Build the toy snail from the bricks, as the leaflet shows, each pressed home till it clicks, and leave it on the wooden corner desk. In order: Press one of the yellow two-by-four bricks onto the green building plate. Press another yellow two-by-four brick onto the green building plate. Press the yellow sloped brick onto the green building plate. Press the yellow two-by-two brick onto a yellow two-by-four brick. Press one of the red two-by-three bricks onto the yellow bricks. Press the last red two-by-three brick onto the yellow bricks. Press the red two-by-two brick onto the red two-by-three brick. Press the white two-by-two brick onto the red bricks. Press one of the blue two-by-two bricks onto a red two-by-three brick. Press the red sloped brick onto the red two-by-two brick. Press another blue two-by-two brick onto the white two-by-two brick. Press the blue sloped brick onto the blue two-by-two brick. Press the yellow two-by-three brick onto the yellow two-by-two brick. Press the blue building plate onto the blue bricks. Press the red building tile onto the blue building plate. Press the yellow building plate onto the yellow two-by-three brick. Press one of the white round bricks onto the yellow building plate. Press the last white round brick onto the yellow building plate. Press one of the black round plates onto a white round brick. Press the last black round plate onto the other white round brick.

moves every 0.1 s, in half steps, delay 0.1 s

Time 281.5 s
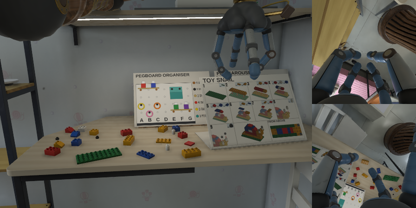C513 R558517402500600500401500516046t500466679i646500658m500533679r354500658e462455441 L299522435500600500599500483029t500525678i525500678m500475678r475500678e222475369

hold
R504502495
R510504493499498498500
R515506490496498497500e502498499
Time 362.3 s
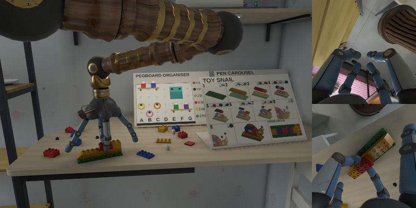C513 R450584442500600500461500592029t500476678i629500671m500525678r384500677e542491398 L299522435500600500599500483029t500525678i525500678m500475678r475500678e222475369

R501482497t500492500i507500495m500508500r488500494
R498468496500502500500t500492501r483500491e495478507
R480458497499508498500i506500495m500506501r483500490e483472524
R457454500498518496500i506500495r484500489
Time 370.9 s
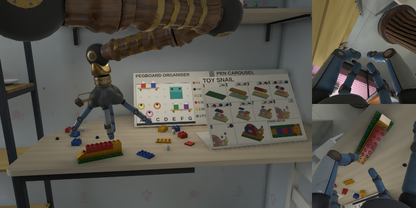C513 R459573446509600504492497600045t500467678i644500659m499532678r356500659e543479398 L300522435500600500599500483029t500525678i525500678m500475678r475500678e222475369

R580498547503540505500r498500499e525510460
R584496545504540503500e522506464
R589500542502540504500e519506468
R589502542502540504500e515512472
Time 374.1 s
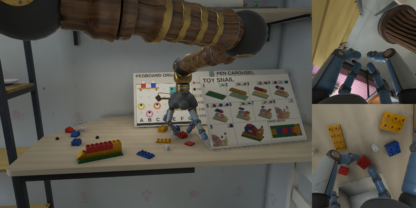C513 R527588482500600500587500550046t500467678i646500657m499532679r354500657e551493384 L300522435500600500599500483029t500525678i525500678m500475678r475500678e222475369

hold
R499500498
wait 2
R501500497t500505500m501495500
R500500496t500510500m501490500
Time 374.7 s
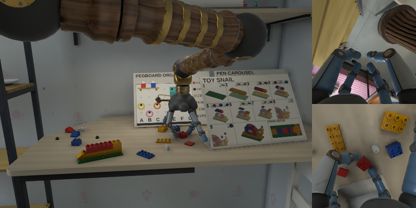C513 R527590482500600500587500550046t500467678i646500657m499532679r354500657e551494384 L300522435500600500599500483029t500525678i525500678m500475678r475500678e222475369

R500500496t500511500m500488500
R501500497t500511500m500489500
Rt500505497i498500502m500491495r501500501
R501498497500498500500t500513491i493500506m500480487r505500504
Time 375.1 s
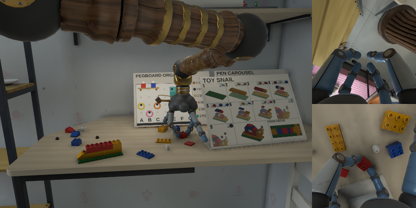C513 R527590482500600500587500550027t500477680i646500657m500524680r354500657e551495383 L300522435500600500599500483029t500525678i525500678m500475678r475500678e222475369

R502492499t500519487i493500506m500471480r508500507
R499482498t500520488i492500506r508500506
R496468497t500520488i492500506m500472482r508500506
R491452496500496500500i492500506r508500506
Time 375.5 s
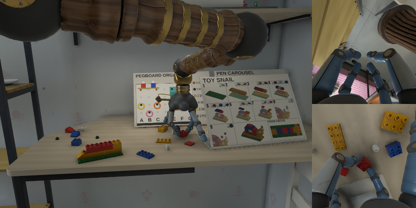C513 R527588482500600500586500550025t500477678i639500664m500522678r361500663e551494383 L300522435500600500599500483029t500525678i525500678m500475678r475500678e222475369

R471444483500482500500i492500505r508500505e504468498
R448444468500470500500i492500505r508500505e507462492
R426458457500460500500i492500505r508500505e505474493
R415474452500454500500i492500505r508500505e503486496
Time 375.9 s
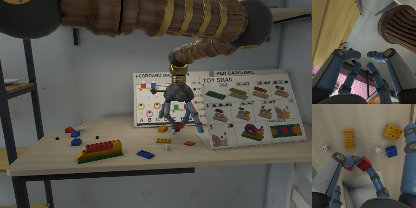C513 R521577479500600500579500561025t500477678i629500670m500522678r371500670e553487381 L300522435500600500599500483029t500525678i525500678m500475678r475500678e222475369

R411482449498452501500e503488496
R410488447498450501500e499494503
R411488449499450503500e496494509
R409492450499450503500e494490514
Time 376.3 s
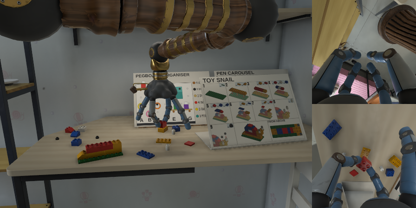C513 R501572468501600501551499586025t500477678i621500675m500522678r379500675e554483379 L299522435500600500599500483029t500525678i525500678m500475678r475500678e222475369

R411494449498450501500
R412492451498450501500
R410494452498450501500
R408500453498450501500e479498542
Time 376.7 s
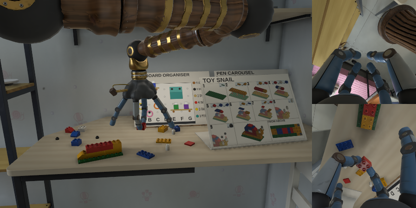C513 R481571457501600501515499599025t500477678i621500675m500522678r379500675e552482383 L299522435500600500599500483029t500525678i525500678m500475678r475500678e222475369

R406502454498450501500
R411502454498452501500
R426508457498460501500
R446514465499470503500
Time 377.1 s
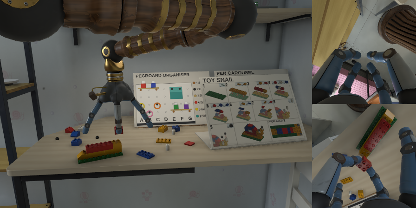C513 R462571448501600500480500598025t500477678i621500675m500522678r379500675e547482392 L299522435500600500599500483029t500525678i525500678m500475678r475500678e222475369

R471518479499482503500e485512519
R494520492e495508507
R501512497
R501504497
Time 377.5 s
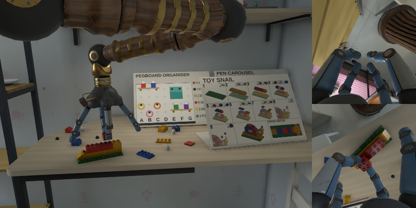C513 R452575443500600500461500592025t500477678i621500675m500522678r379500675e544484397 L299522435500600500599500483029t500525678i525500678m500475678r475500678e222475369

hold
hold
R502502499
R504506498
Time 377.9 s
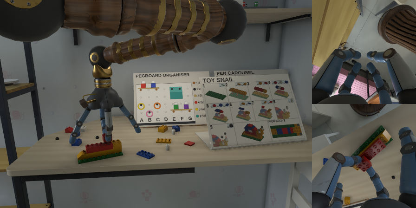C513 R452576443500600500462500592025t500477678i621500675m500522678r379500675e544484397 L299522435500600500599500483029t500525678i525500678m500475678r475500678e222475369

R503506496
R503504496
hold
hold
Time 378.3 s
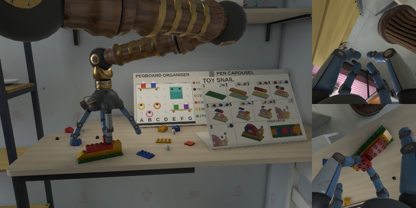C513 R453577442500600500462500592025t500477678i621500675m500522678r379500675e544485396 L299522435500600500599500483029t500525678i525500678m500475678r475500678e222475369

hold
hold
hold
R504500498
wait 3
R501500497
R498502496500498500500
R498504496
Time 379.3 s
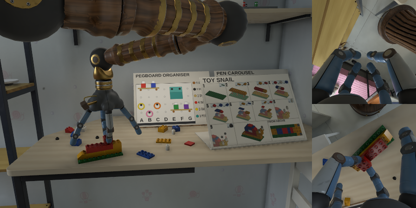C513 R453577442500600500462500592025t500477678i621500675m500522678r379500675e544485396 L299522435500600500599500483029t500525678i525500678m500475678r475500678e222475369

R501506497
R501510497
R501512497
R503514496
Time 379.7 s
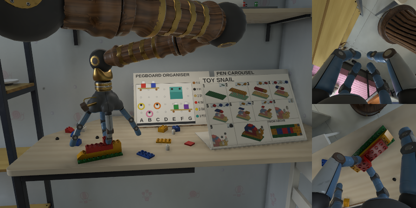C513 R452578442500600500461500592025t500477677i621500675m500522678r379500675e544486397 L299522435500600500599500483029t500525678i525500678m500475678r475500678e222475369

R503516496
hold
hold
R503504496t500515492i499500500m500478488
R503498496t500505498m500492497
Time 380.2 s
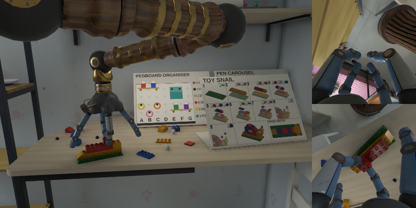C513 R453579442500600500461500592025t500478677i621500675m500522677r379500675e544487397 L299522435500600500599500483029t500525678i525500678m500475678r475500678e222475369

R501496497t500499500i501500500m499500500
Rt500499500i501500500m500501500
Rt500499499m500501499
R503494496t500499499m500502499
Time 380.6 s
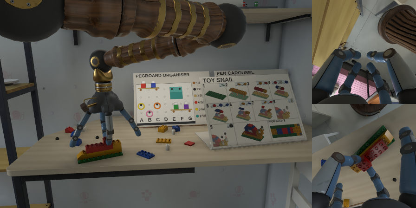C513 R453579442500600500461500592029t500476678i621500675m500525678r379500675e544487397 L299522435500600500599500483029t500525678i525500678m500475678r475500678e222475369

R503478496t500494500i504500497m500506500r495500497
R499462503t500492501i513500492m500508501r486500491
R483458524500504500500t500494501i519500487m500506501r481500487e481472528
R467460549497510499500t500497501
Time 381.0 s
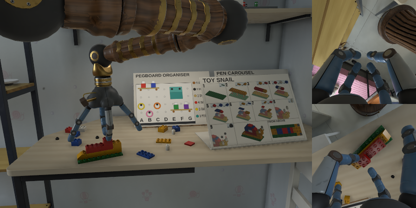C513 R452573443500600500461500592042t500469678i629500670m500531678r370500670e544484396 L299522435500600500599500483029t500525678i525500678m500475678r475500678e222475369

R452472568496514500500i512500491r489500491
R446486579496516500500i508500494m500501500r493500494
R445494585496516500500
R446496584497516499500i502500498r497500498e428504566
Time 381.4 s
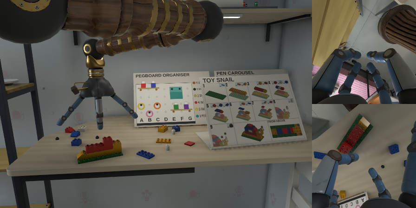C513 R441568460500600496472504596046t500467679i645500659m500533679r356500659e533482410 L299522435500600500599500483029t500525678i525500678m500475678r475500678e222475369

R445496582498516501500e425502563
R445498582498516501500i503500497e421504561
R442502584497516499500
R439502587499516498500
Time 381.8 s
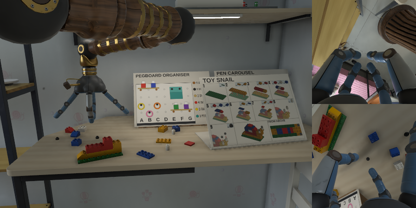C513 R428568479500600492484508598046t500467679i643500660m500533679r354500658e516483424 L299522435500600500599500483029t500525678i525500678m500475678r475500678e222476369

R441508586499516498500
R443512586500516500500e400514547
R443518586500514500500e395516540
R445526582499514498500e388520535
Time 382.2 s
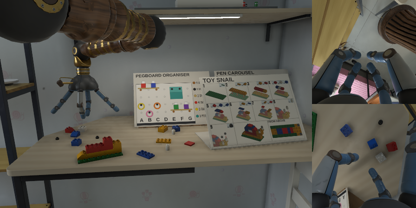C513 R414570499499599489497511599046t500467679i644500660m500533679r354500658e495486436 L299522435500600500599500483029t500525678i525500678m500475678r475500678e222475369

R459540561501512497500
R477544539502508499500
R493538517
R502526504
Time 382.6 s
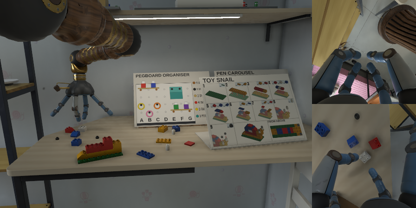C513 R406579511499599486505514599046t500467679i644500660m500533679r354500658e474492442 L299522435500600500599500483029t500525678i525500678m500475678r475500678e222475369

R504512498
hold
hold
R503512492
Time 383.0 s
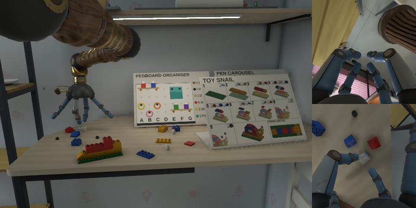C513 R406581511499599487505513599046t500467679i644500660m500533679r354500658e474494442 L299522435500600500599500483029t500525678i525500678m500475678r475500678e222475369

R503524485
R504530487
R504530494e489512501
R504524498
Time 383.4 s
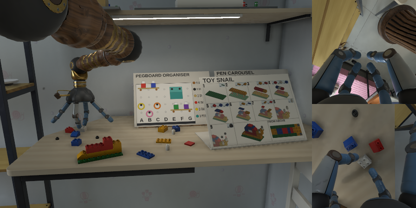C513 R406587510499599487505513599046t500467679i644500660m500533679r354500658e475497441 L299522435500600500599500483029t500525678i525500678m500475678r475500678e222475369

R502512499
hold
hold
hold
hold
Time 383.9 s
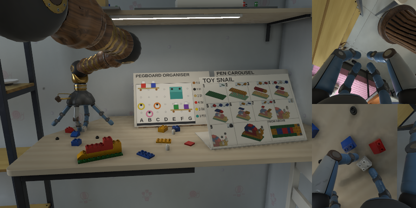C513 R406590510499599487505513599046t500467679i644500660m500533679r354500658e474498441 L299522435500600500599500483029t500525678i525500678m500475678r475500678e222475369

R501500497t500502500i502500498m500498500
Rt500508500m500492500
R501502497t500512500m500489500
R501500497t500512500i503500497m500488500
Rt500502499m500496499
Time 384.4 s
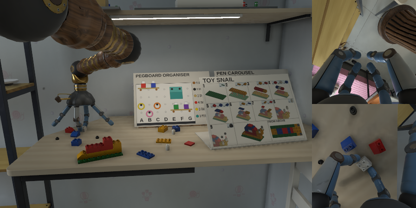C513 R406590510499599487505513599033t500474679i642500661m500527679r354500658e474498441 L299522435500600500599500483029t500525678i525500678m500475678r475500678e222475369

R500496496t500509494i501500499m500486492r503500502
R501492497t500517488i498500502m500474483r506500505
R503482496t500521487i494500505m500470480r508500506
R503466496i492500506r508500506
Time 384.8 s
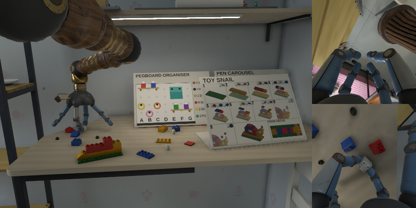C513 R406589510499599487505513599026t500478678i641500662m500523678r358500660e474498441 L299522435500600500599500483029t500525678i525500678m500475678r475500678e222475369

R504452491i492500506m500470481r508500506
R517444471503496501500t500520488i494500504r508500505
R531444450503492501500i495500503r508500505e564466485
R540456430503488501500i495500503r508500505e578472478
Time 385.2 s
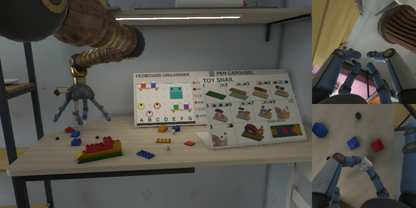C513 R407580507499599489503511599025t500478677i632500669m500523678r367500668e480493440 L299522435500600500599500483029t500525678i525500678m500475678r475500678e222475369

R547470417503486501500i494500503r508500505e585478472
R550484409501484502500i494500503r509500505e587490464
R547486408501484502500i494500503r508500504e580492463
R545492407501484502500i494500503r506500503e574492460
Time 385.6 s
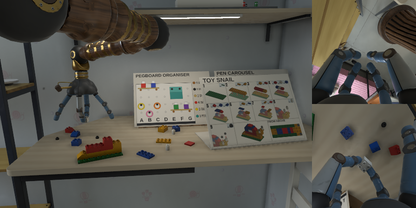C513 R417573490500600492493508599025t500478677i624500673m500523678r377500674e500487433 L299522435500600500599500483029t500525678i525500678m500475678r475500678e222475369

R545496407501484502500i494500503r505500502e569494460
R546494409501484502500e566490457
R549500407500484500500i496500501
R549498412503484501500
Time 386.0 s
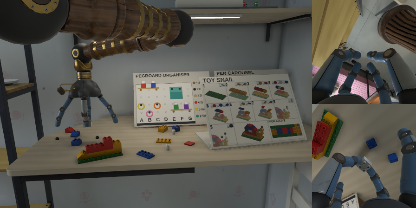C513 R427572470499600495480504598025t500478677i618500676m500523678r384500677e517485423 L299522435500600500599500483029t500525678i525500678m500475678r475500678e222476369

R546504411503484501500
R545500412502484499500e554488452
R544500415502486499500
R538504424500488500500
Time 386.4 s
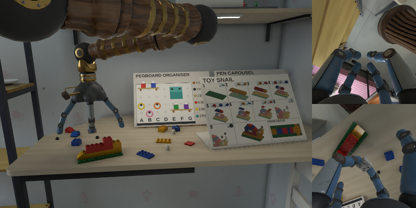C513 R437572451500600499468501595025t500478677i615500677m500523678r385500677e531483411 L299522435500600500599500483029t500525678i525500678m500475678r475500678e222476369

R530510440500490500500
R518518464500494500500
R507518487
R501510497
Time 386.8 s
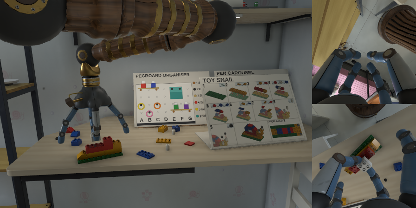C513 R443574438500600501461499592025t500478677i615500677m500523678r385500677e539484402 L299522435500600500599500483029t500525678i525500678m500475678r475500678e222476369

R499502498t500520489
hold
Rm501469480
R503500496499500498500
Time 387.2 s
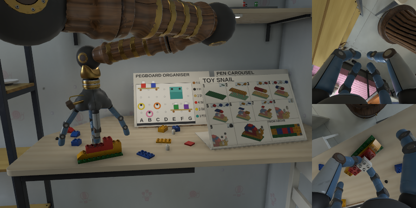C513 R443576438500600500461500592025t500478678i615500677m500523678r385500677e539485403 L299522435500600500599500483029t500525678i525500678m500475678r475500678e222476369

R509506500494500496500
R513510504488498495500
R511506503491498496500
R506502499495500498500
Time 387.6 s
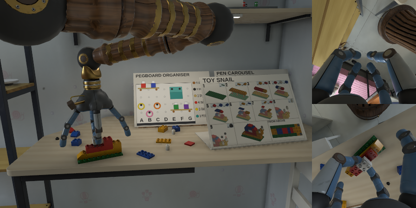C513 R444577438502600497461504592025t500478678i615500677m500523678r385500677e538485404 L299522435500600500599500483029t500525678i525500678m500475678r475500678e222476369

Re496492505
hold
hold
hold
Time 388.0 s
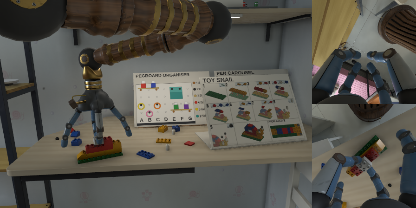C513 R445577439503600493461508592025t500478678i615500677m500523678r385500677e537483405 L299522435500600500599500483029t500525678i525500678m500475678r475500678e222475369

R503502501502502499500
R504504503
R504506503500502500500
R503506501
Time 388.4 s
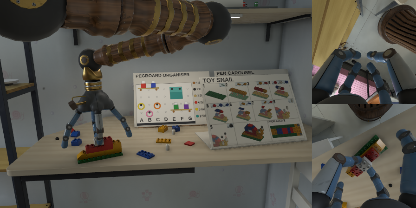C513 R445578439503600493461508592025t500478678i615500677m500523678r385500677e537484405 L299522435500600500599500483029t500525678i525500678m500475678r475500678e222475369

R502510499
R502516499
R504518498
R504520498t500521488m499470482
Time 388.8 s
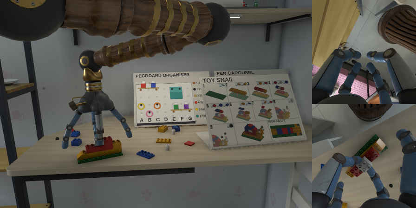C513 R445579439503600493462508592025t500478678i615500677m501523677r385500677e537485406 L299522435500600500599500483029t500525678i525500678m500475678r475500678e222475369

R504514498
hold
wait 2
R504506498t500511494m500484492
R504500498t500501500m500499500
